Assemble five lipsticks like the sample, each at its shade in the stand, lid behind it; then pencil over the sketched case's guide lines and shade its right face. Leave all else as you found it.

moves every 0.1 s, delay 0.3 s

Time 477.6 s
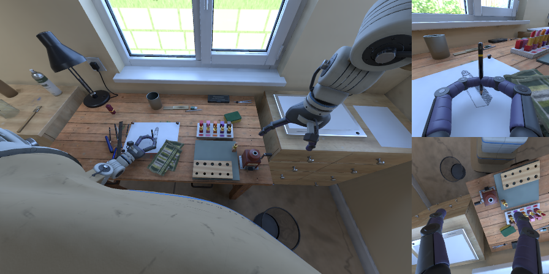C557 R564593308500600500407500537126t500426646i500574647e598513270 L427659352552517583585500447000t500509630i500493631e399597260

L500499494
L500499495
L500499495
L501499495
L501499495
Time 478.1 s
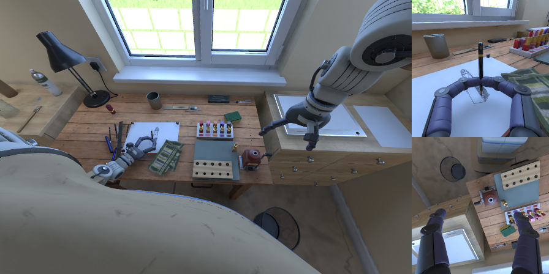C557 R564593308500600500407500537126t500426646i500574647e598513270 L427659350552517583585500447000t500509630i500493631e398597258

L500499495
L500499495
L500499496
hold
hold
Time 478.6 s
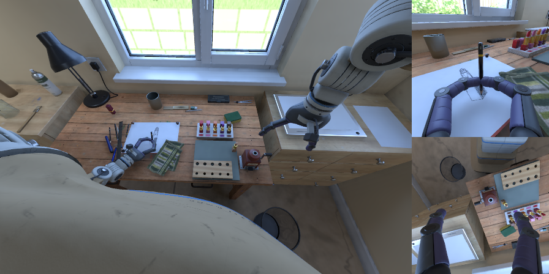C557 R564593308500600500407500537126t500426646i500574647e598513270 L427659349553517583585500447000t500509630i500493631e398597256

hold
hold
L499499498
hold
L499498497
L499499497
L499499498
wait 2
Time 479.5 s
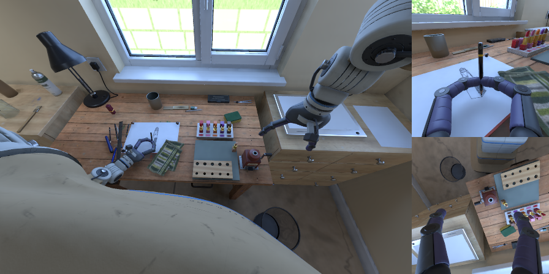C557 R564593309500600500407500537126t500426646i500574647e598513270 L426659348553517583585500447000t500509630i500493631e398597256

L499499500
L498499500
hold
hold
L499498500
L498499500
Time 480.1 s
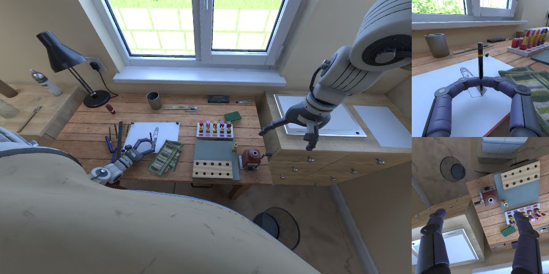C557 R564593309500600500407500537126t500426646i500574647e598513270 L426659348553517583585500447000t500509630i500493631e398596256

hold
L499499499
hold
hold
hold
L500494500
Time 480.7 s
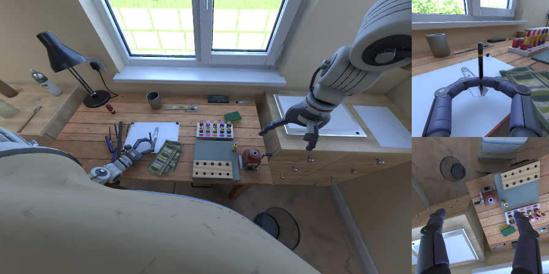C557 R564593309500600500407500537126t500426646i500574647e598513270 L425659348553517583585500447000t500509630i500493631e398596256

L500490501
L502489506
L504491511
L505493514
L505495515
L505496516
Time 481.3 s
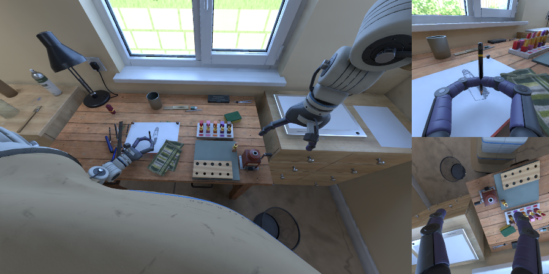C557 R564593308500600500407500537126t500426646i500574647e598513270 L425657349552518583585500447000t500509630i500493631e397596255

L505497515
L505497515
L504496514
L503497509
hold
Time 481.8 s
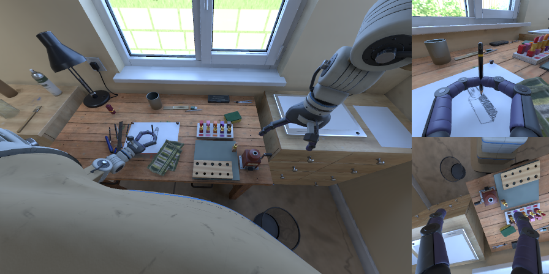C557 R564593308500600500407500537126t500426646i500574647e598513270 L428655358553517583585500447000t500509630i500493631e398597261

hold
hold
L501498499499506504500
L503497498498511509500
L503497498498513511500
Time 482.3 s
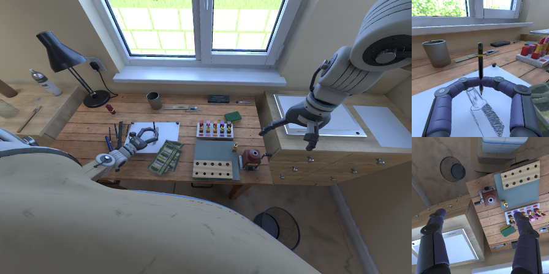C557 R564593308500600500407500537126t500426646i500574647e598512270 L429655362553517583585500447000t500509630i500493631e399597264

L503497498498513511500
L503497498498513511500
L503497497498514511500
L503497497497514511500
L503497497497514511500
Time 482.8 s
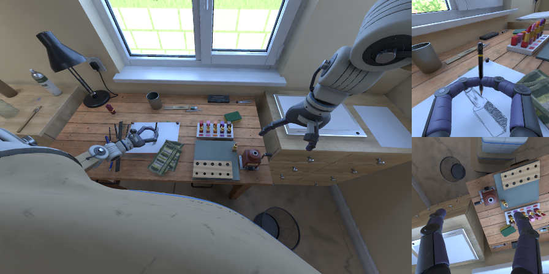C557 R564593308500600500407500537126t500426646i500574647e599512270 L430655361564529571572511431000t500509630i500493631e392592269

L503497496498514511500
L503498496498513511500
L503498496497513511500
L503497496497513511500
L502498496498514511500
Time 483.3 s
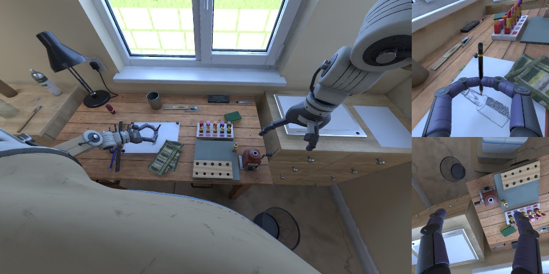C557 R564593308500600500407500537126t500426646i500574647e599512270 L432655360572544554551520416000t500509630i500493631e385584278

L502499495498514511500
L501499495497513511500
L501500495497513511500
L502500496497513511500
L502500496498514511500
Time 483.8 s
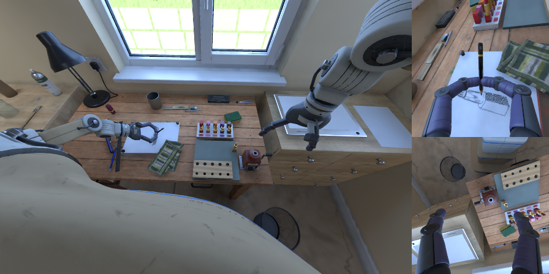C557 R564593308500600500407500537126t500426646i500574647e599512270 L433656357571563532522524405000t500509630i500493631e383576289

L502501495498513511500
L501501496497513511500
L501501495497514511500
L502501495498514511500
L501502495498513511500
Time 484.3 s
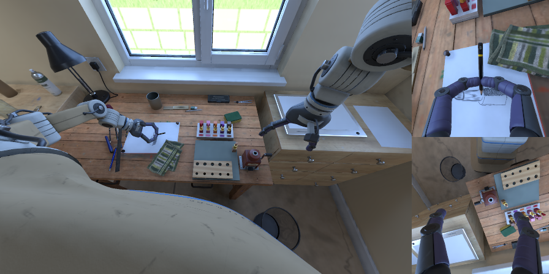C557 R564593308500600500407500537126t500426646i500574647e599512270 L433657355564576515497522402000t500509630i500493631e386571299

L501502495497513511500
L501502495497513512500
L501502496498513512500
L500502495498513512500
L500503495498513511500
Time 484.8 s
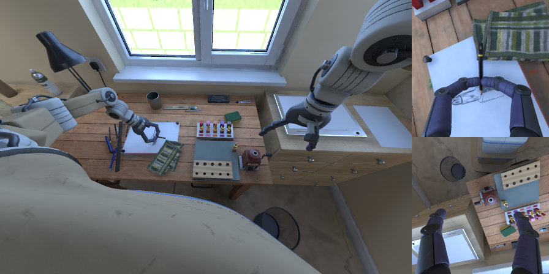C557 R564593308500600500407500537126t500426646i500574647e599512270 L433660353547588495466513407000t500509630i500493631e394569310

L501506496498510508500
L502508497499507506500
L502505498500504504500
hold
hold
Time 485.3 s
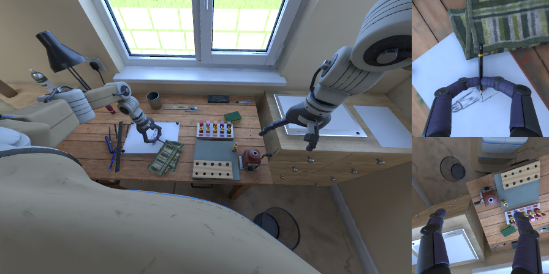C557 R564593308500600500407500537126t500426646i500574647e598512270 L432663351528595484446502416000t500509630i500494631e405568317

hold
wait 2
L501497497
L501497496
hold
hold
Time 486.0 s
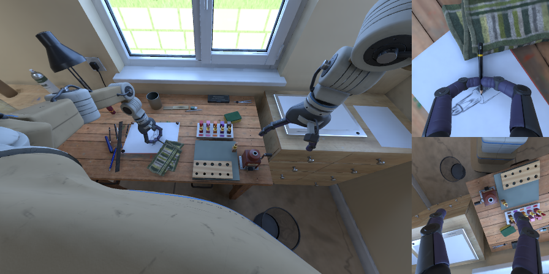C557 R564593308500600500407500537126t500426646i500574647e598512270 L432665351525595483444500417000t500509630i500494631e408568319

hold
L501499498
hold
L500500498
L500500499
L501500499
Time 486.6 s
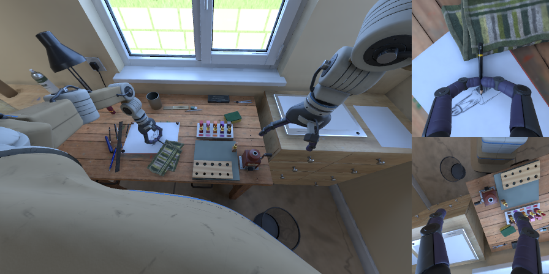C557 R564593308500600500407500537126t500426646i500574647e598512270 L432665351525595483444500417000t500509630i500494631e408568318

hold
hold
L500498497
L500499497
hold
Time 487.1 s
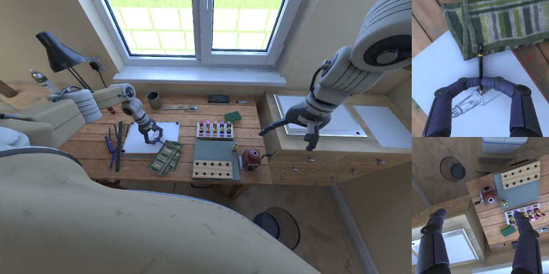C557 R564593308500600500407500537126t500426646i500574647e598512270 L432666351525595483444500417000t500509630i500494631e409569319

hold
L501498498
hold
L501498498
L501499498
hold
L501497498
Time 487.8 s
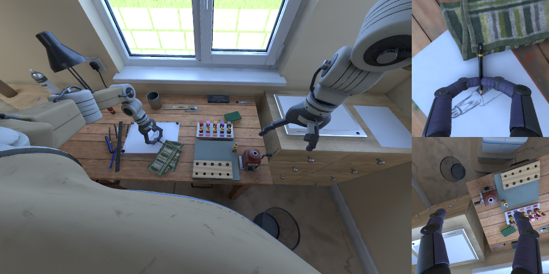C557 R564593308500600500407500537126t500426646i500574647e598512270 L432666351525595483444500417000t500509630i500494631e409569319

hold
hold
hold
hold
L500498497
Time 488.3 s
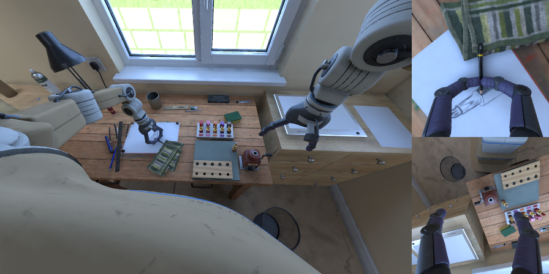C557 R564593308500600500407500537126t500426646i500574647e598512270 L432666351525595483444500417000t500509630i500494631e410569319

Lt500488491i500517489
Lt500495497i500507496
Lt500501500i500499500
Lt500503500i500497500
Lt500505500i500496500
hold
Lt500501500i500496500
Lt500499500
Lt500502499i500495499
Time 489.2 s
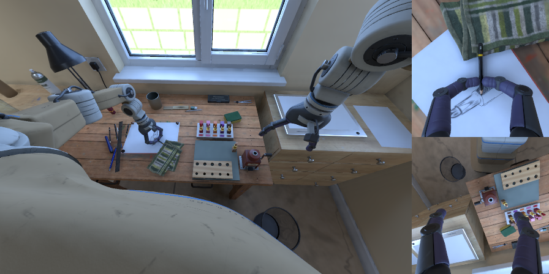C557 R564593308500600500407500537126t500426646i500574647e598512270 L432666351525595483444500417003t500511630i500492631e409569319

hold
Lt500502500
hold
Lt500504500i500496500
Lt500504500
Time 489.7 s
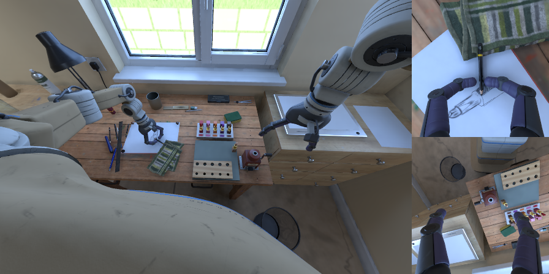C557 R564593308500600500407500537126t500426646i500574647e598512270 L432666351525595483444500417014t500516630i500485631e409569319

hold
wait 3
L501497498
L501493498
L501489498
L500486497
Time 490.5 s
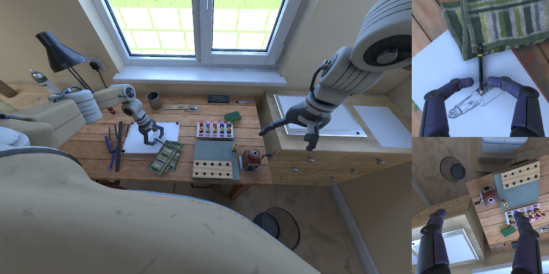C557 R564593308500600500407500537126t500426646i500574647e598512270 L432666351525595483444500417022t500519630i500481631e409569319

L500486497
L500490498
hold
hold
hold
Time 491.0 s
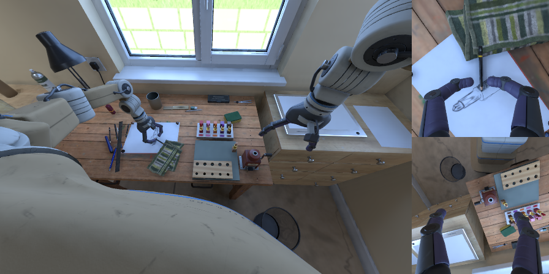C557 R564593308500600500407500537126t500426646i500574647e599512270 L432661351525595483444500417022t500519630i500481631e405567318

L501490498
L501481497t500501500i500499500e492489501
L500477498500499499500
L500477498499497498500t500505500i500495500e489485501
L500479498499492496500t500507500i500493500
L499480497499488493500t500505500i500495500e481489492
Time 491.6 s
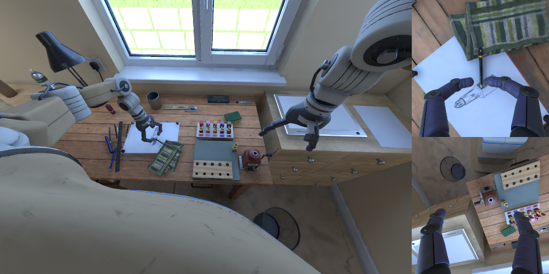C557 R564593308500600500407500537126t500426646i500574647e598512270 L432657351525595483444500417022t500520630i500481631e403565318

L499481496499486492500t500509500i500491500
L499481494499486492500t500504500i500496500
L500481493499486491500t500508505i500488508
L500481492499486491500t500506505i500492506
L499482492498486491500t500510512i500488514
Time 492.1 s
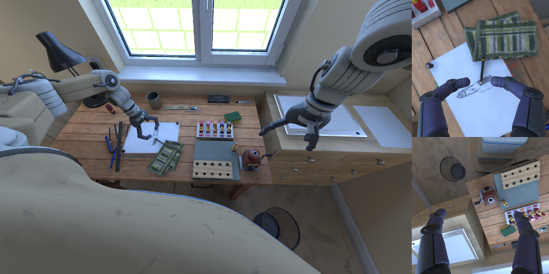C557 R564593308500600500407500537126t500426646i500574647e599512270 L432647351536592487459503409037t500527630i500474631e392558314

L499482492498486492500t500507508i500495505
L499482491499485492500t500511509i500488507
L498483489500485491500t500504503i500498502
L498483489500486491500t500510503i500487503
L499482490499486491500t500514501i500487501
